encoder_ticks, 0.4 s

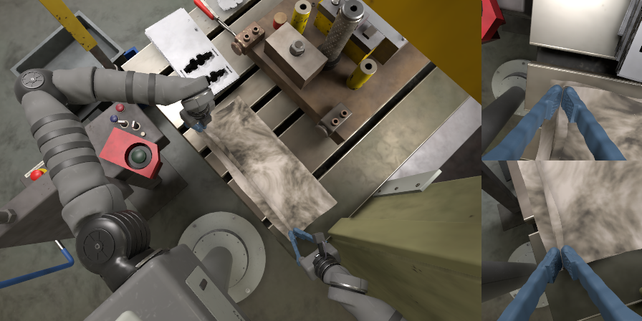R joints 104 44 -131 137 69 -34 -146, 343 -53 40, 7 54 -84, 98 -20 -5, 1. L joints 100 83 -115 124 -126 98 -78, 357 416 39, -8 4 -100, 100 0 -8, 1. Camera 258 110 947, 13 14 -98, 74 -68 0
3235,2547,554,3611,2838,1661,388,1,3184,2989,744,3464,612,3166,1160,1

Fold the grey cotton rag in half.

3190,2570,552,3618,2770,1665,381,18,3158,3020,733,3522,542,3122,1224,18
